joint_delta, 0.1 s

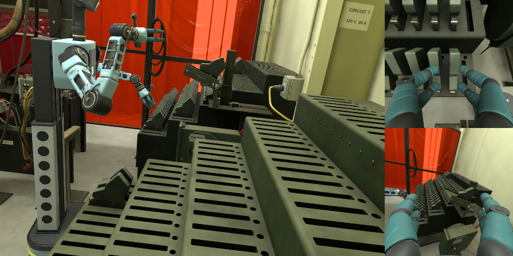R joints 36 46 14 136 95 -69 81, 403 -146 696, 56 83 -7, 82 -53 24, 112, tips 19 -66 131, 19 66 131, -19 66 131, -19 -66 131. L joints -34 64 19 104 70 -43 79, 455 463 209, 58 -12 -81, -21 -98 0, 36, tips 19 26 131, 19 -27 131, -19 -26 131, -19 26 131. Torso joints 763. Base. Camera 375 -1613 742, 18 93 -31, 98 -15 11

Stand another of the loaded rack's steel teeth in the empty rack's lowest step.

L500500500500500500500499t500500500i500500500m500500500r500500500
